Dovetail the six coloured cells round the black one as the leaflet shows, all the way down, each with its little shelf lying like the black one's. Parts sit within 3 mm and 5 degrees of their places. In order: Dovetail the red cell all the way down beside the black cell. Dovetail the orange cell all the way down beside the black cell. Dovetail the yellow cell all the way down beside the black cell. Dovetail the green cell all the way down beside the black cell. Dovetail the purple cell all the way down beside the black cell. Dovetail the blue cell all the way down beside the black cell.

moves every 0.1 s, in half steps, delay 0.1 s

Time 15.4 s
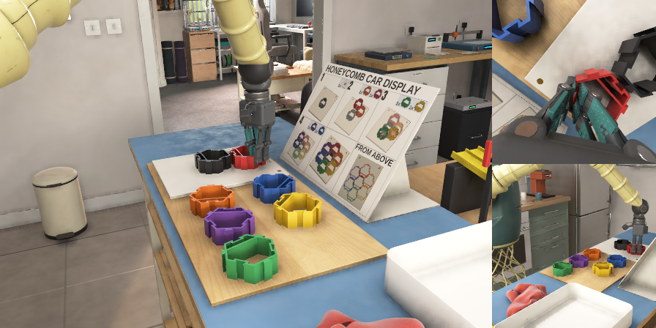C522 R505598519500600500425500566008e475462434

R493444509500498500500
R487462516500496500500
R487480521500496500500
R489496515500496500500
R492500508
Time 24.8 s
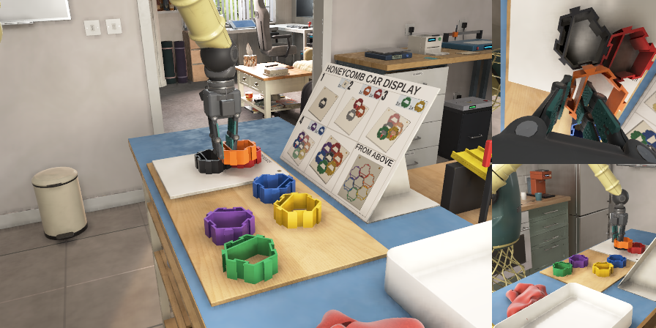C522 R484588503500600500593500536020e449441430

hold
R500500500
R502504499e512502497
R502506499e518502497
R500506500e520502496
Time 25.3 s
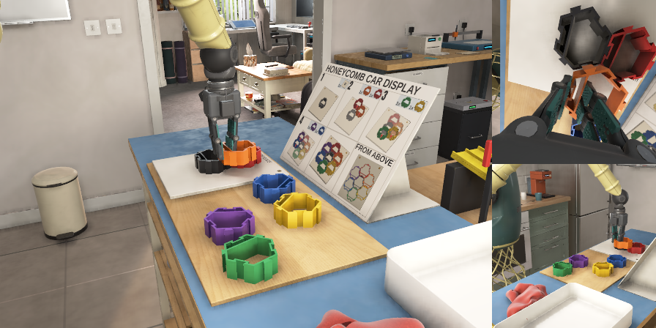C522 R484588503500600500593500536020e450441430

R498504501e512502497
R497506499e506504500
R499506498
R500506500
R501508502
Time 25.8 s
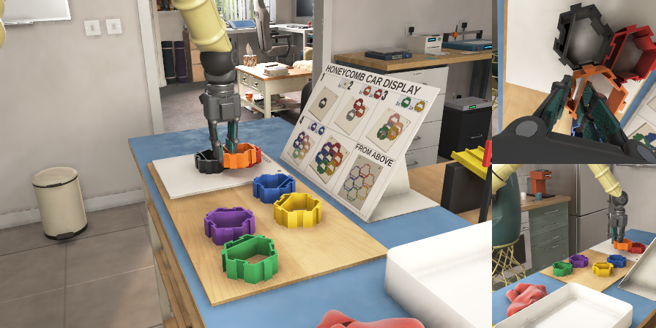C522 R484590503500600500593500536020e453442430

R498510501
R498510501
R500510500
R500510500
R500512500
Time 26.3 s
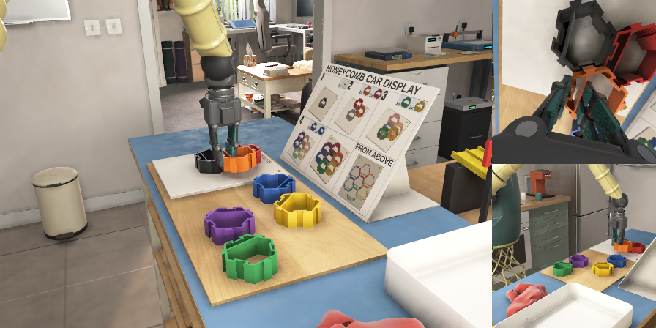C522 R484593503500600500593500536020e453444431

R500510500
R500510500
R499510498
R499512498
R500512500
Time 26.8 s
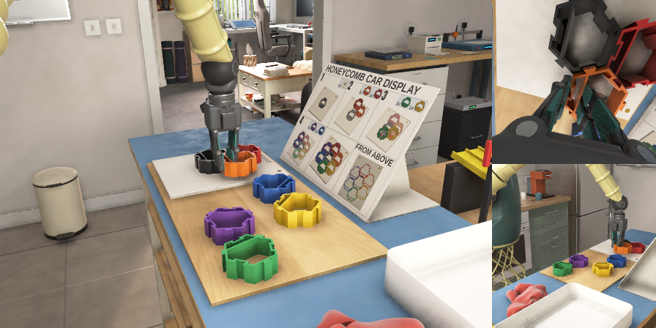C522 R484596503500600500593500536020e454446432

R498510501
R498508501
R500508500
R500506500
hold
